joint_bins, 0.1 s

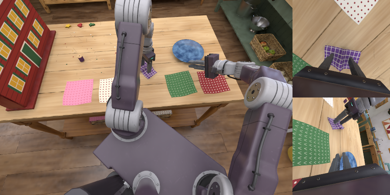R joints -17 62 69 74 53 -16, 543 170 94, 8 83 -56, 27 52 81, 12. L joints 30 42 101 0 38 -45, 404 388 25, 0 0 -100, 25 97 0, 58. Torso joints 607. Camera -9 42 698, 34 28 -90, 64 -77 0

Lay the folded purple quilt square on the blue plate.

128 128 128 128 128 128 28 128 128 128 128 128 128 107 128
